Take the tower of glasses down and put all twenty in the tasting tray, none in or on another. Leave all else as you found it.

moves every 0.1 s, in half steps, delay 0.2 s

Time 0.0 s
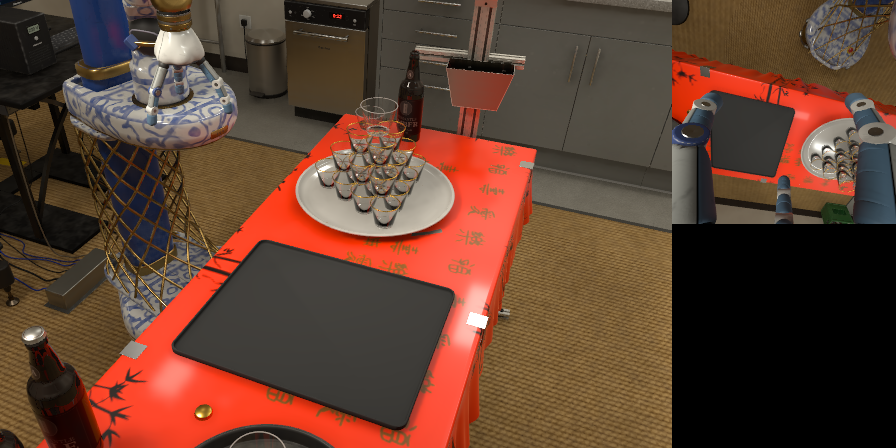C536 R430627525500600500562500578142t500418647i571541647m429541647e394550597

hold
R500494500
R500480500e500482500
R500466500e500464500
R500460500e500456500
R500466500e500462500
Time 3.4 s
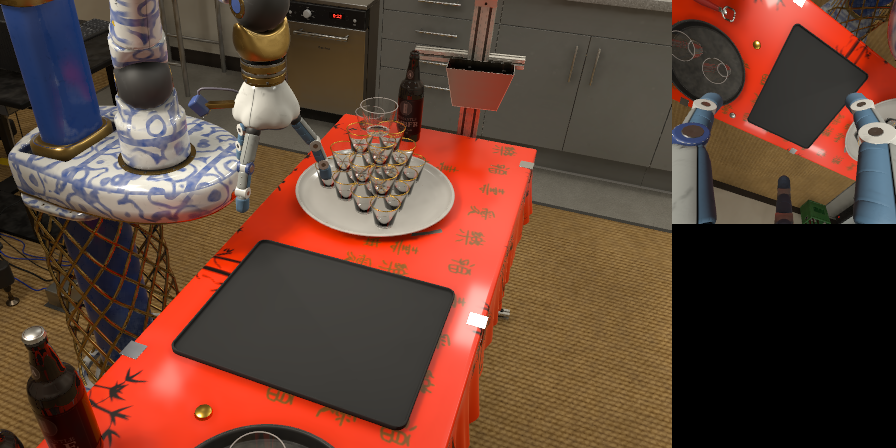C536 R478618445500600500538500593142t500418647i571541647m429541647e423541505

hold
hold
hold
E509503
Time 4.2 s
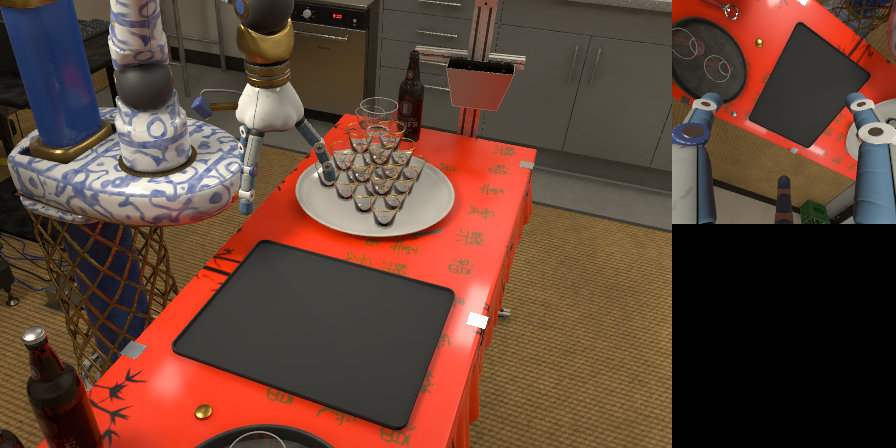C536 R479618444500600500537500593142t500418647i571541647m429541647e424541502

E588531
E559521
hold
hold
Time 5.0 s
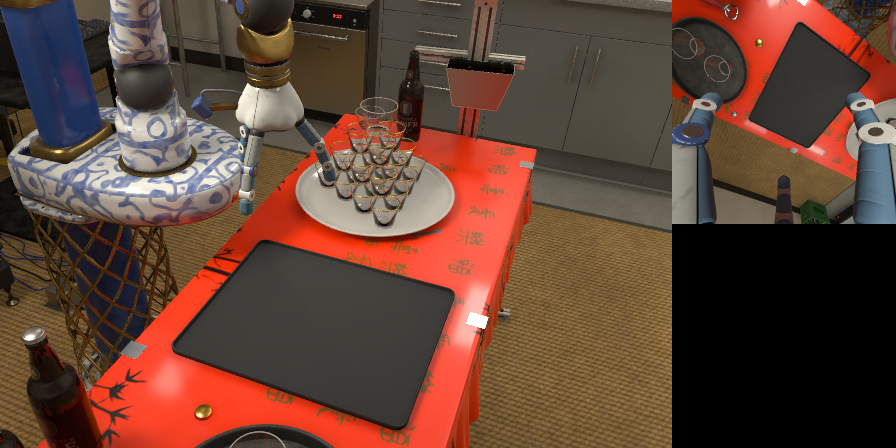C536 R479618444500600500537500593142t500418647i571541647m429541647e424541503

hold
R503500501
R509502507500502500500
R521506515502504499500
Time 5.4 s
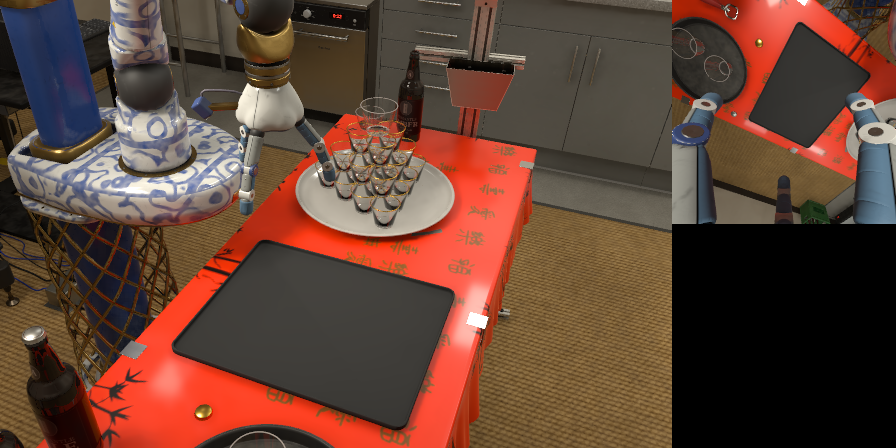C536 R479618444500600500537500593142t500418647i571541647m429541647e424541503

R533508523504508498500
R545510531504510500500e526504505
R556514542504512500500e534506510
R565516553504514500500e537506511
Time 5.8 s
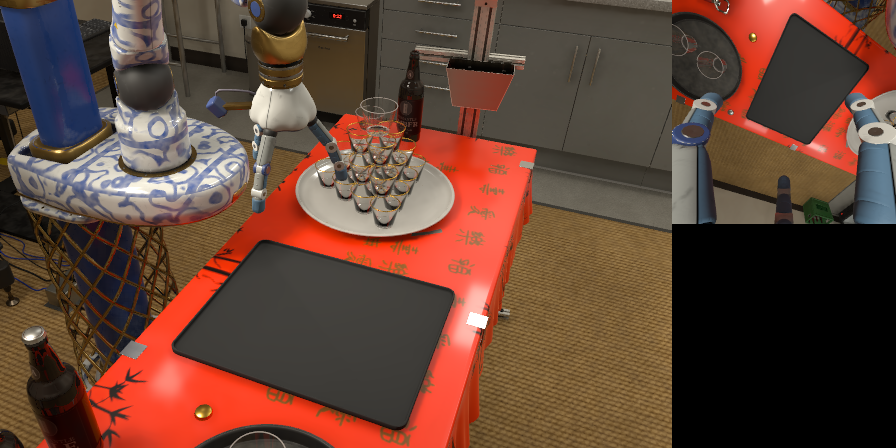C536 R483619447501600501540498591142t500418647i571541647m429541647e425541502

R571518562504516500500e540508514
R575520573504518500500e544508519
R579524587505520502500e547510524
R579524597503522503500e550510531
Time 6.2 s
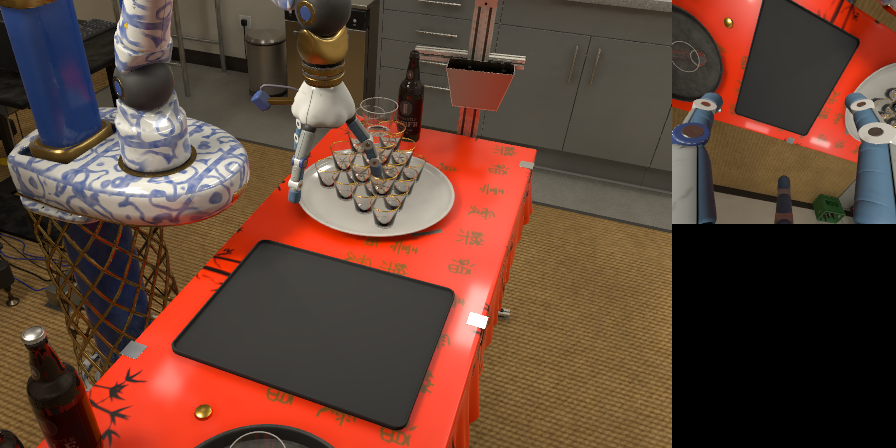C536 R499623460500600505551496586142t500418647i571541647m429541647e434543504

R579524608503524503500e552510541
R575524620502524504500e550512549
R568522630500524504500e547512556
R561522637500524504500e544514564
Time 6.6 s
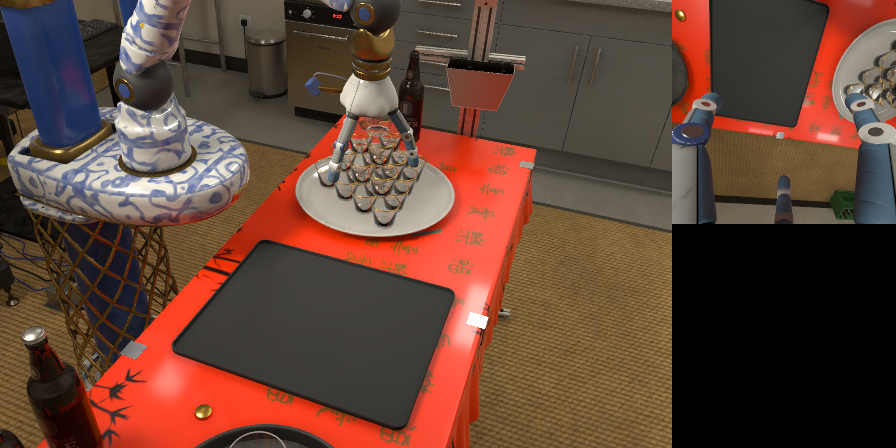C536 R516629483498600508566495575142t500418647i571541647m429541647e445545511

R553522640500524504500e538514571
R544520644497524503500e532514578
R534518646496522502500e521512582
R523516646496522502500e512512582
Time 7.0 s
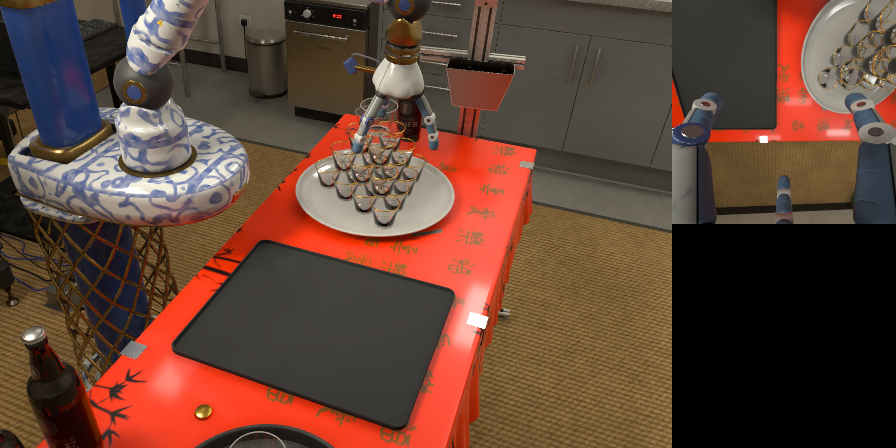C536 R529634513495600507579499562142t500418647i571541647m429541647e455548526

R514512644496520500500e505512580
R507510638495518498500e496510580
R498508631497518497500e490510575
R491506620497516497500e485510569
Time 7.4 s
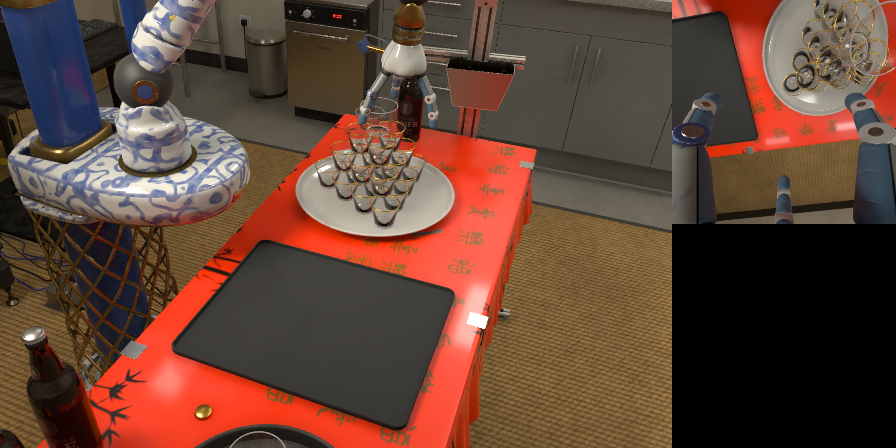C536 R533637545495600504588503548142t500418647i571541647m429541647e458551544

R488504607497514497500e482510561
R486502592498512496500e481508553
R485500580498510496500e479506543
R485500564498508496500e481506534
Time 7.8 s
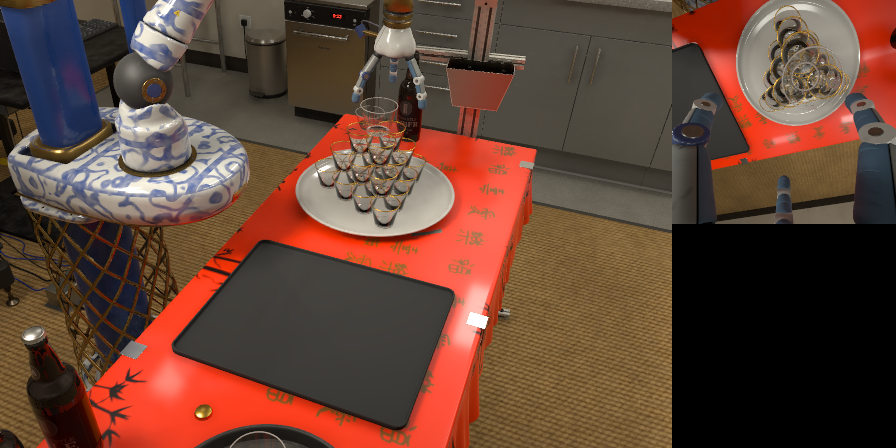C536 R531639568497600501593502538142t500418647i571541647m429541647e455554559

R487500548499506498500e485504526
R491500532499504498500e490502517
R495500515e495500509
R497500503
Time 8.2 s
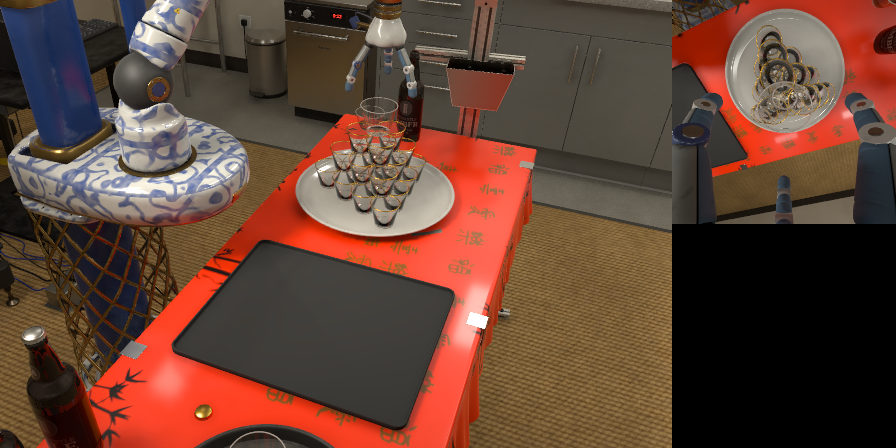C536 R528639583500600500595500531142t500418647i571541647m429541647e451555567

hold
hold
R503518501t500502500i499499500m501499500
R503538501t500507500i494497500m506497500
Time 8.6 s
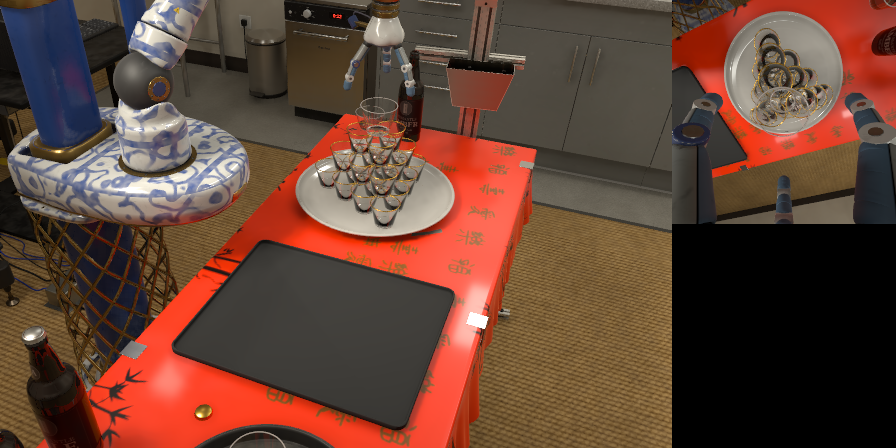C536 R528639585500600500595500531142t500418647i571541647m429541647e451555568

R503552501t500512500i490494500m510494500
R500554500t500511500i490495500m510495500
R498550501t500508500i491495500m509495500
R500542500t500506500i491495500m509495500
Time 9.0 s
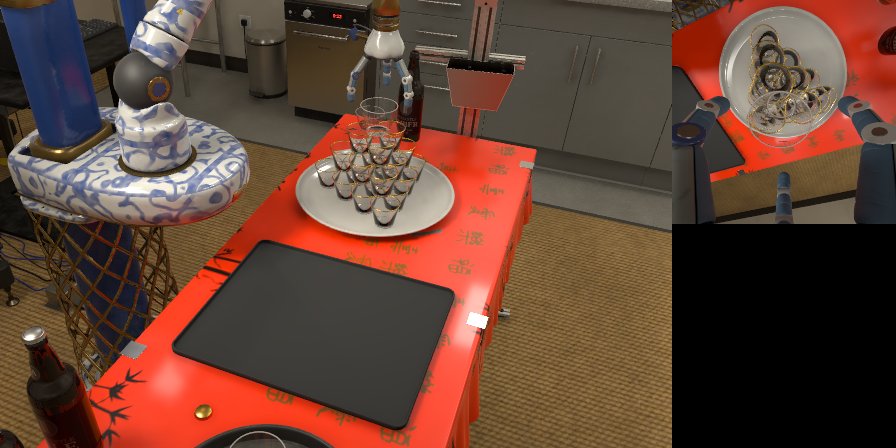C536 R528648585500600499595500531128t500428647i562536647m438536647e453557570

R499526498t500505500i491494500m509494500
R499512498t500505500i491495500m509495500
Rt500507500i491495500m509495500
Rt500508500i491495500m509495500
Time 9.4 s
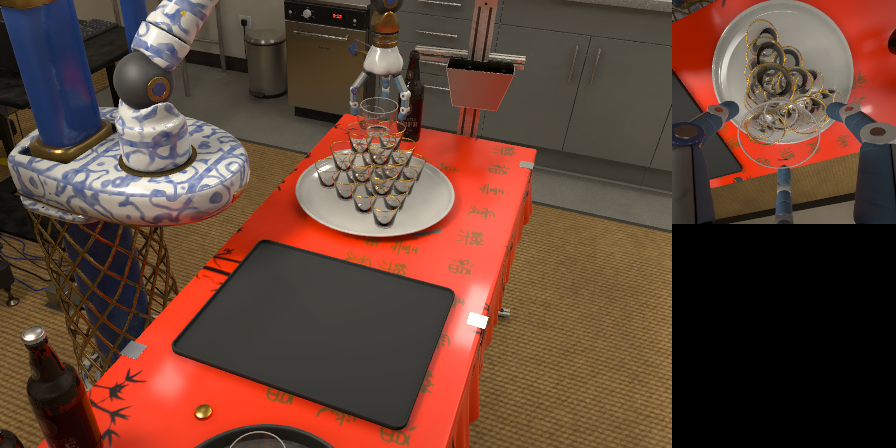C536 R528655585500600500595500531105t500437647i551530647m449530647e455559571

Rt500508500i490494500m510494500
Rt500508500i490494500m510494500
Rt500508500i490494500m510494500
Rt500497499i499499499m501499499
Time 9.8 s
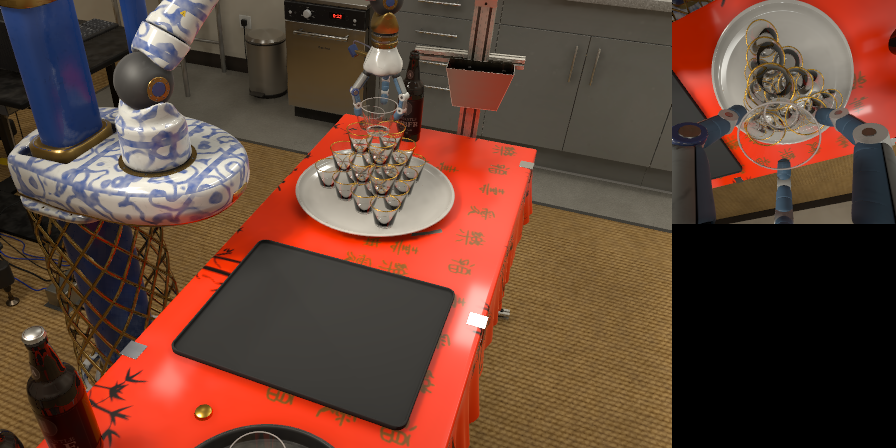C536 R528655585500600500595500531082t500446647i540523647m460523647e455559571

R500500500t500500499i495497499m505497499
Rt500505500i491495498m510494498
Rt500509500i489494498m512494498
hold
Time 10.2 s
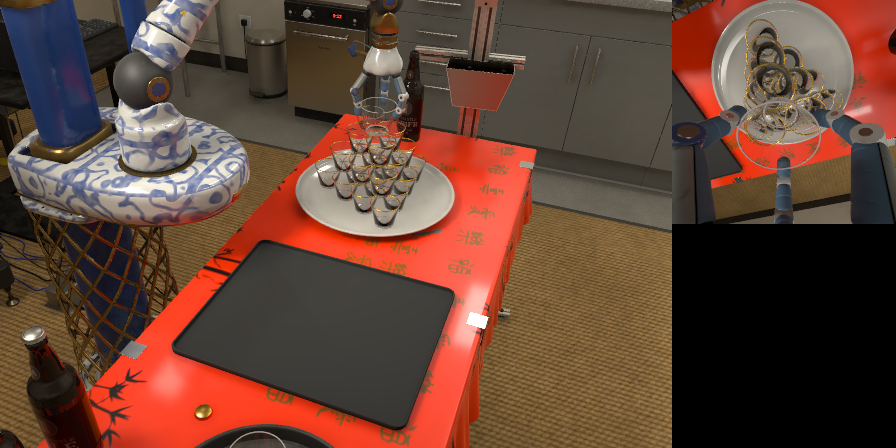C536 R528656585500600500595500531078t500446646i538521647m462522647e455559571

R500496500
R500484500i489494498m510493498
R500472494
R498464473
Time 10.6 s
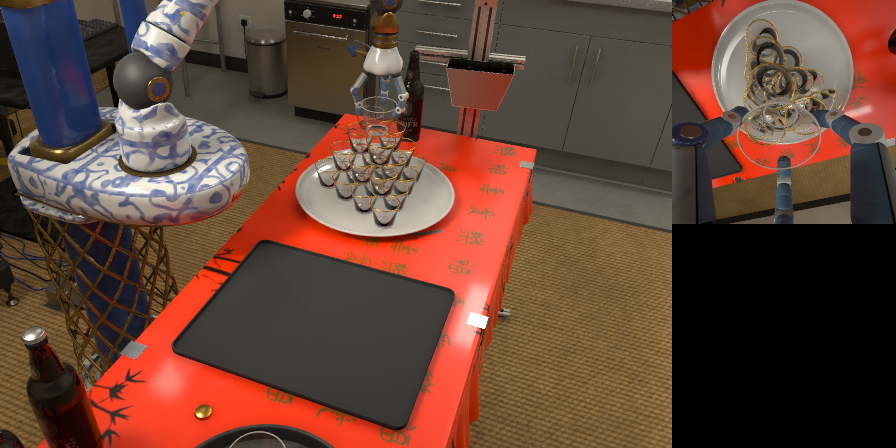C536 R528655585500600500595500531076t500448647i537521647m463522647e455559571

R498466449
R496482422e492480471
R496502400e500484468
R496516396e507488465
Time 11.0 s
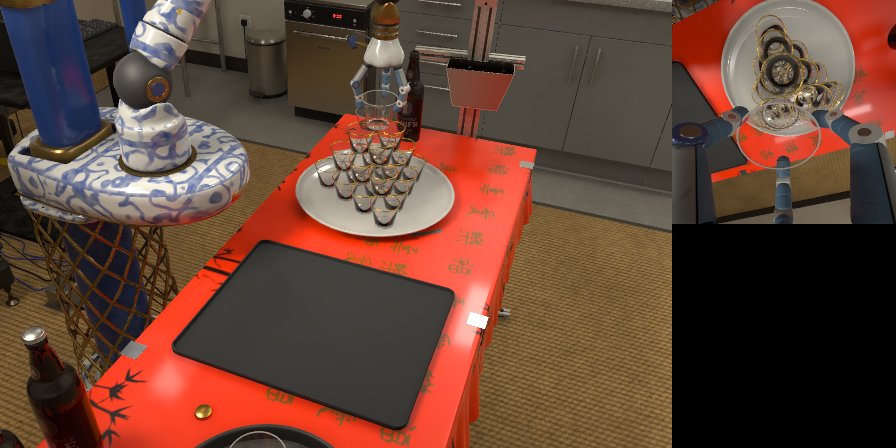C536 R528648577500600500595500531076t500448647i537521647m462521647e453556567

R495524394e513492464
R496528396e516496465
R496530396e520500464
R496530396e522504463
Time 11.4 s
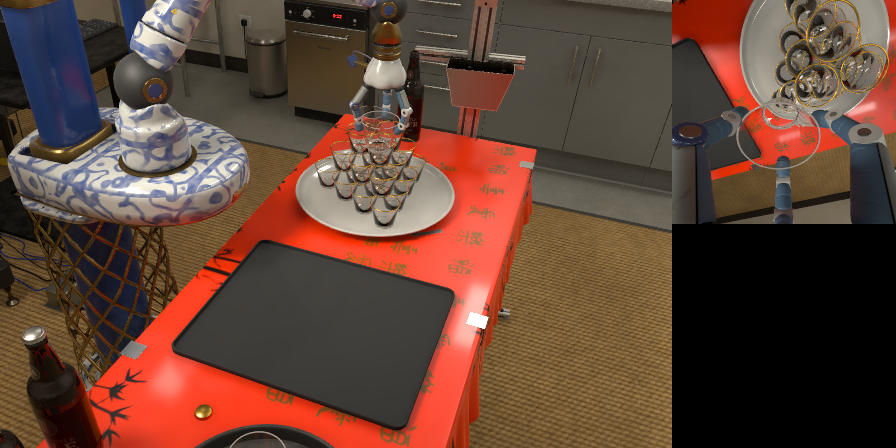C536 R527652554500600500595500531076t500448647i537521647m462521647e454553560

R495530394e523506462
R494528396e527508461
R494528396e529512460
R496530396
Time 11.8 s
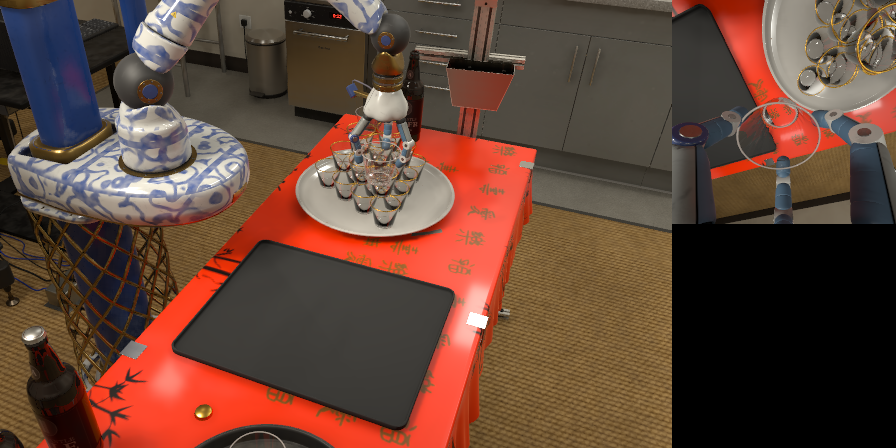C536 R526658534500600500595500531076t500448647i537521647m462521647e459553551

R496530396i491493498m511495498
R496530396
R496530396
R494528396
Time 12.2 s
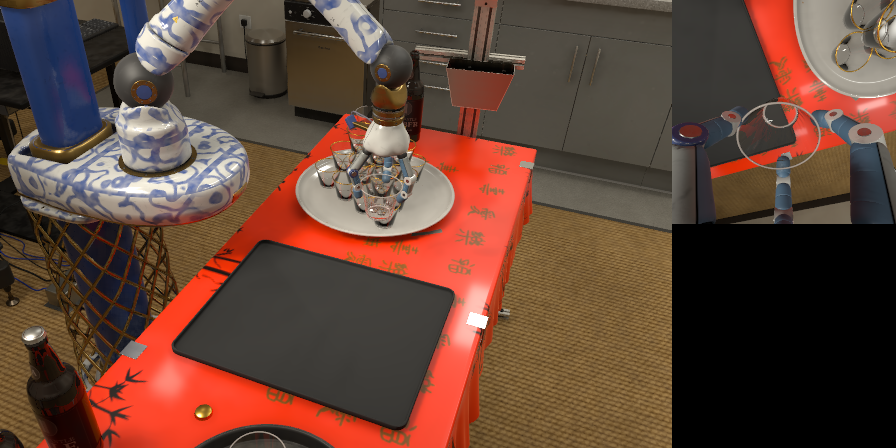C536 R525666508500600500595500531076t500448647i537521647m463521647e465557541

R496528396e528532447
R496530396
R496530396
R496530396
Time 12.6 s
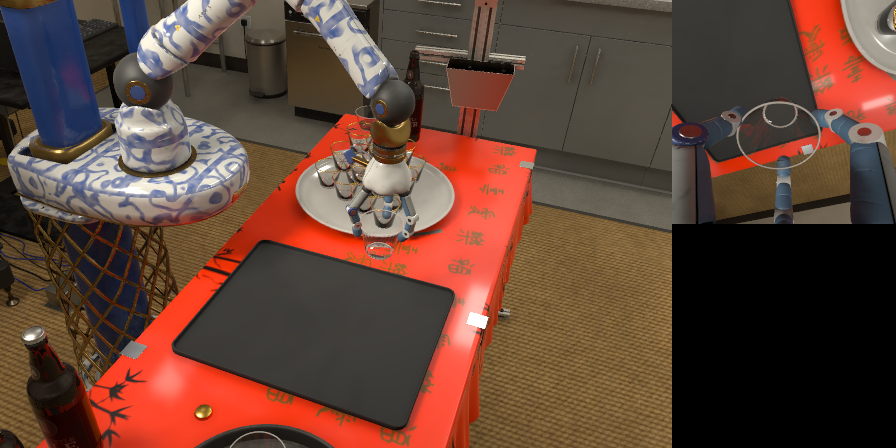C536 R525671488500600500595500531076t500448647i537520647m463521647e472563529

R494530396
R494530396
R496530396
R496532396e511560433
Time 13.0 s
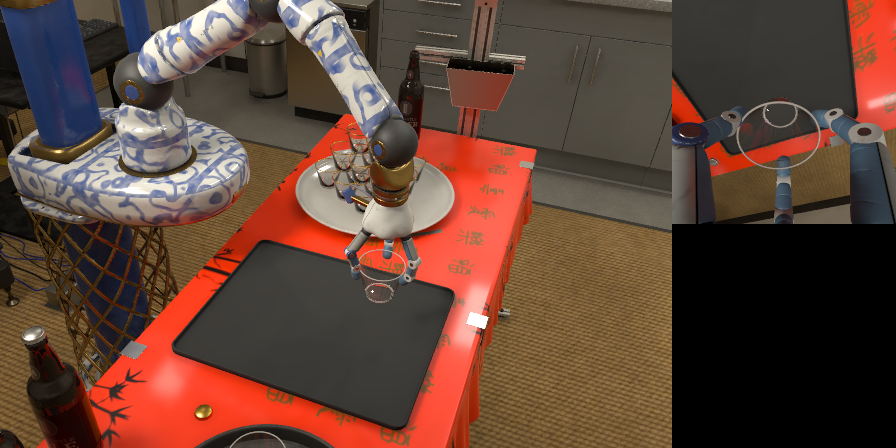C536 R524679462500600500595500531076t500448647i537520647m463521647e476572514

R497534398
R496538402
R496542406i489494498m510494498
R497546425
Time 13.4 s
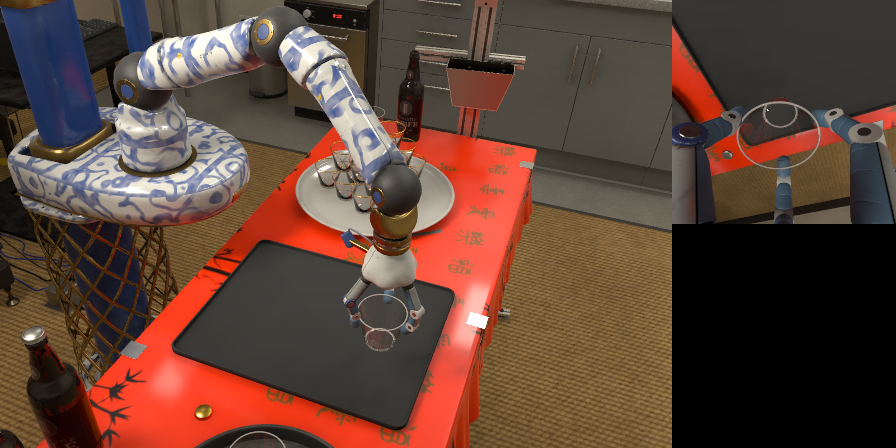C536 R523686440500600500595500531076t500448647i537520647m463521647e478585498

R500548452
R502538478
R501526493
hold
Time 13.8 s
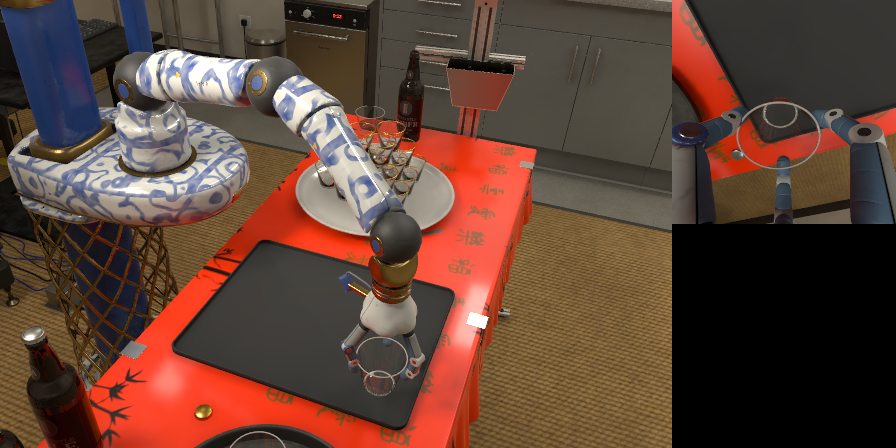C536 R522696426500600500595500531076t500448647i537520647m463521647e476601485

R501502502
hold
hold
R500500500
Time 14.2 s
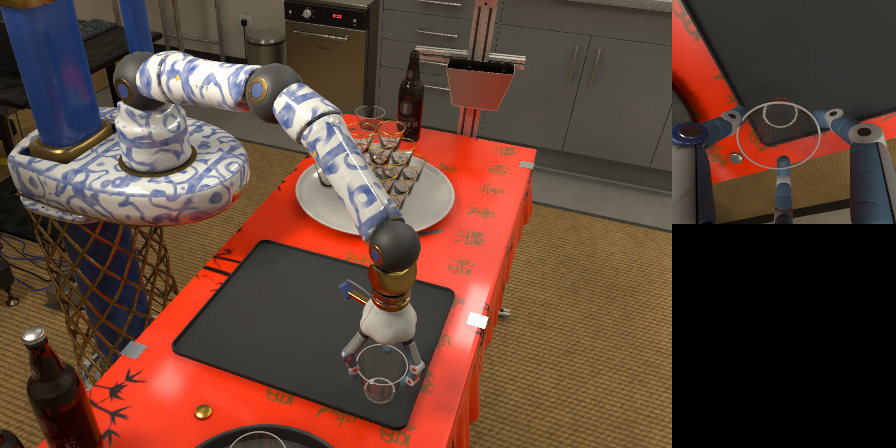C536 R523699425500600500595500531076t500448647i537520647m463521647e476603484

R500504500
R500508500
R500510500
R500512500
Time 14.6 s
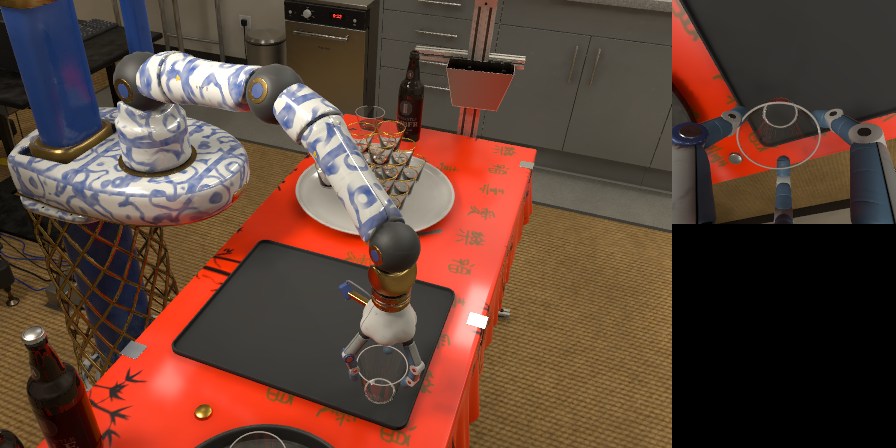C536 R523699425500600500595500531076t500448647i537520647m463521647e476604484

R500512500
R500510500
R500500500
R500498500
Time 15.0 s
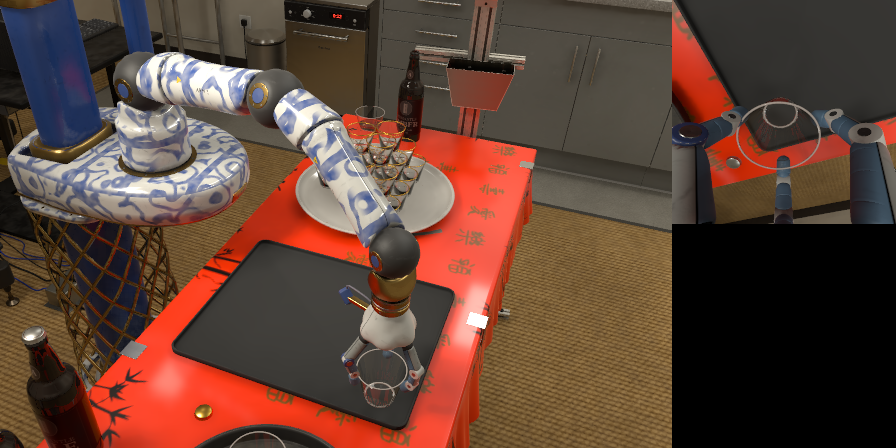C536 R523702425500600500595500531075t500448647i537520647m463521647e476606484

hold
hold
hold
hold
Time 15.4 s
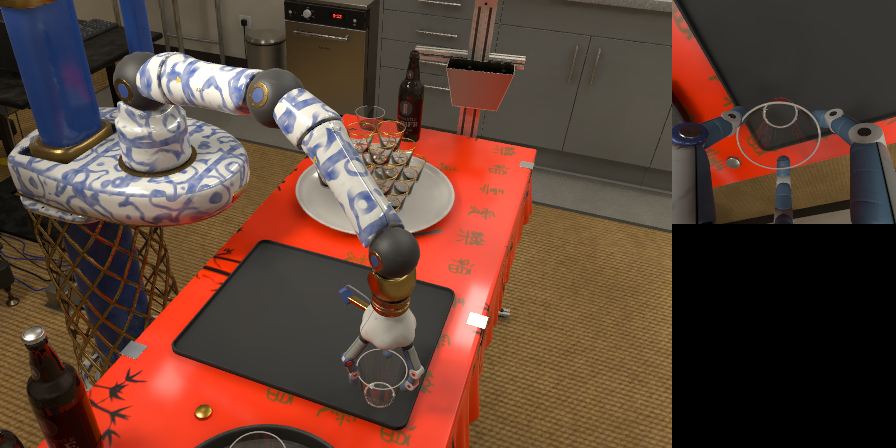C536 R523702425501600500595500531075t500448647i537520647m463521647e476605484

Rt500506500i491494498m508494498
R500498500t500503500i496497499m504497499
Rt500499500i501500500m500501500
Ri501501500m499501500
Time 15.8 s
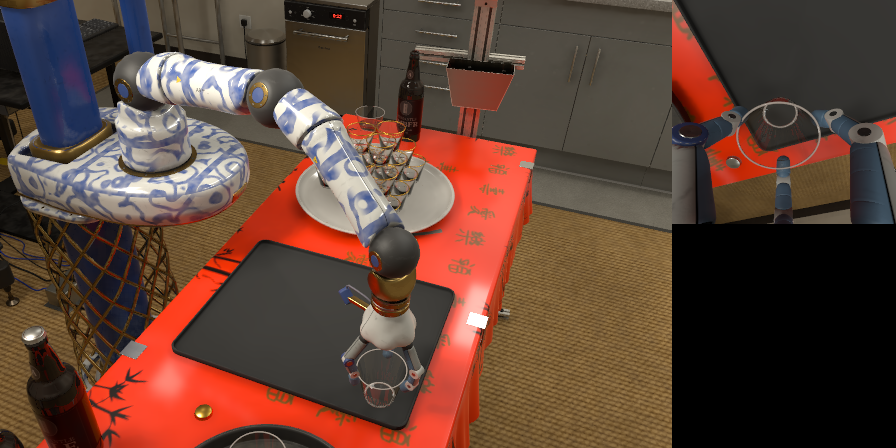C536 R523702425500600500595500531076t500447647i537520647m463520647e476605484

Rt500499500i501501500m499501500
Rt500498500i501501500m498501500
Rt500496500i503502500m497501500
R500496500t500491500i512507500m488507500
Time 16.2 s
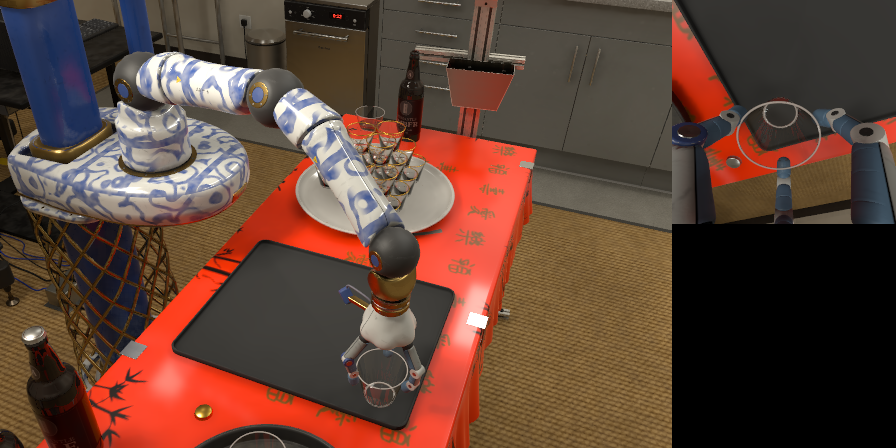C536 R523702425500600500595500531080t500446647i539522647m461522647e476605484

R500486500t500487500i516510500m485509500
R500472500501500502500t500492500i512508500
R499456509t500498500
R500446522t500503500
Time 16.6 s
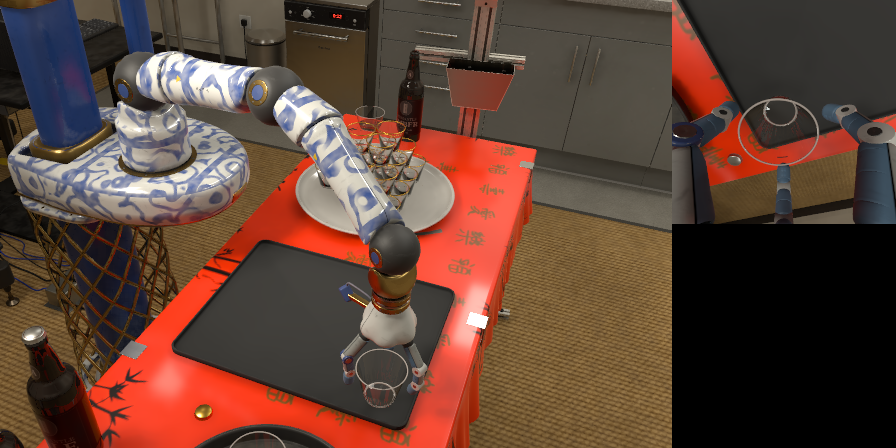C536 R523700425501600500595500531102t500436647i549528647m451528647e476604484

R502446551500502500500t500503500
R502452579500504500500
R504462598500508500500
R505470602501514502500
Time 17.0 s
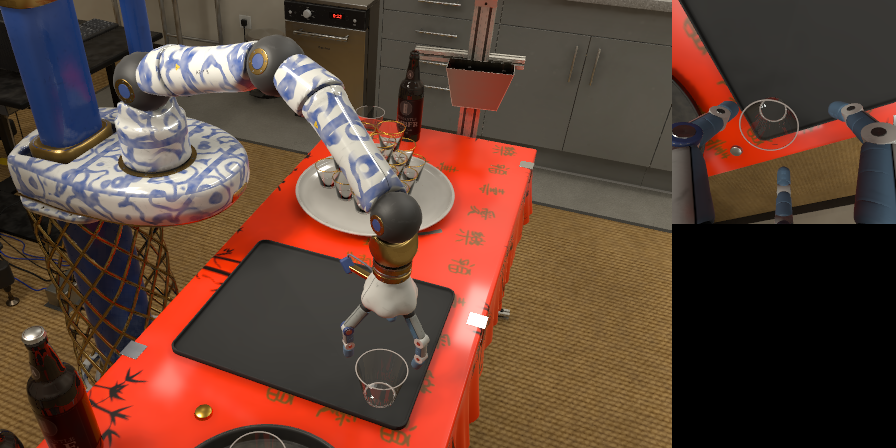C536 R523690431500600500595500530111t500436647i555532647m445531647e477593489

R505474606501516502500e504446578
R505476606503516501500e502452579
R505478606503518501500
R505478606501518502500
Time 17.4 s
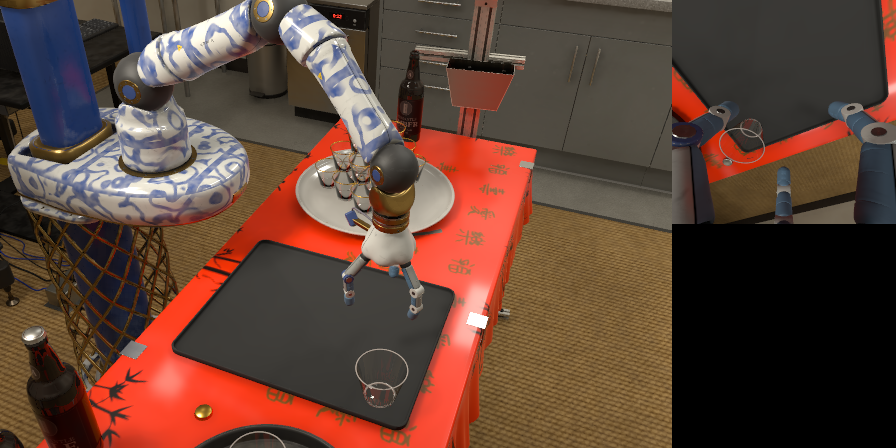C536 R524682456501600499598499520111t500436647i555532647m445531647e478578506

R505478606501518502500
R505478606503518501500
R505478606503518501500
R504478604501518502500
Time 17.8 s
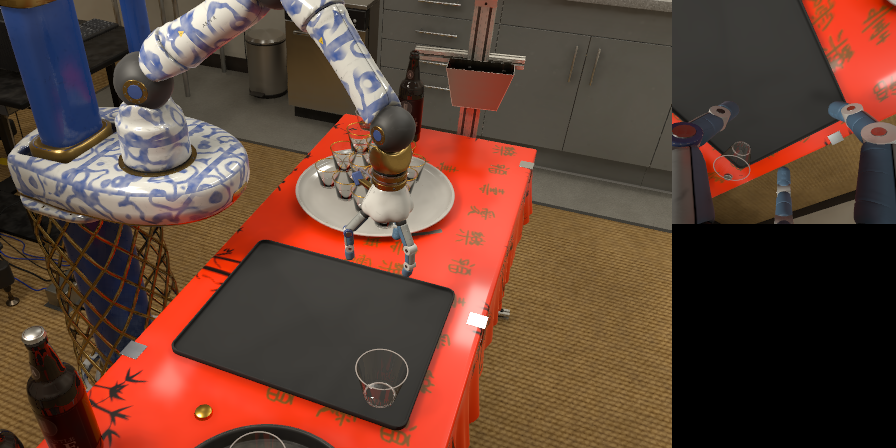C536 R525677479500600499600500507111t500436647i555532647m445531647e476568522

R504478604501516502500e481480570
R505478606500516500500e479484569
R505480606500518500500e476484562
R504480604503518501500e474488558
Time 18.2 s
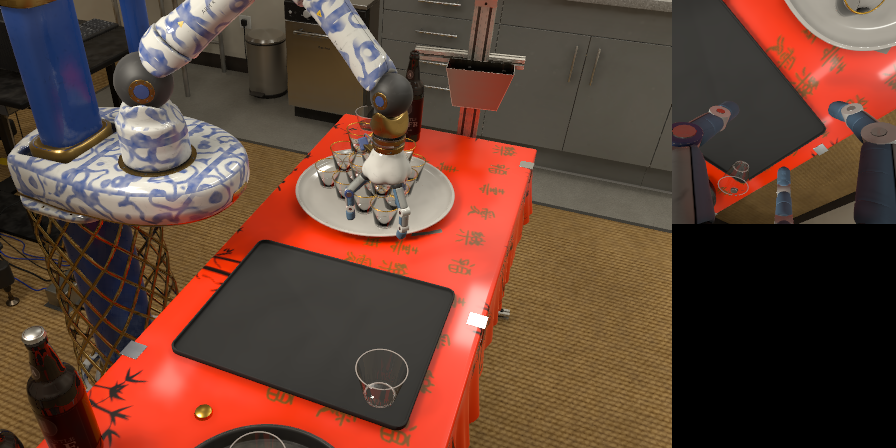C536 R525672502500600500600500494111t500436647i555532647m445531647e471562537

R506478604503516501500
R506478604500516500500
R504478604500518500500
R504478604501518502500
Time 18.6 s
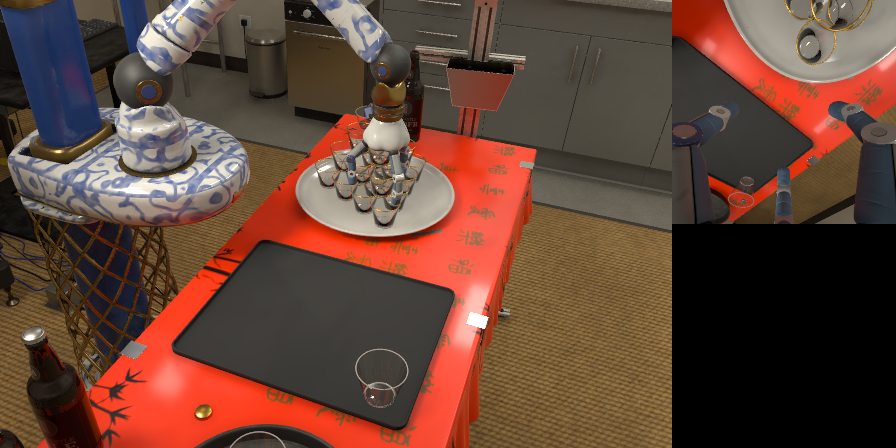C536 R527668525500600500598500480111t500436647i555532647m445531647e466559551

R506480604503516501500
R505482606502516499500
R503484602500514500500e479508550
R504488600500508500500e483512548
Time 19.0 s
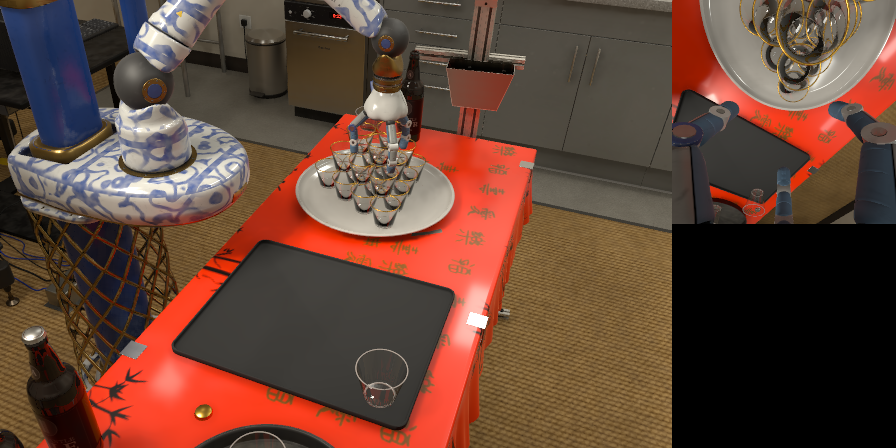C536 R527663548500600500595500467111t500436647i555532647m445531647e460558561

R505500580502504499500e491514536
R502510558e497514525
R502516532e503512514
R500518511500500500500e506510504
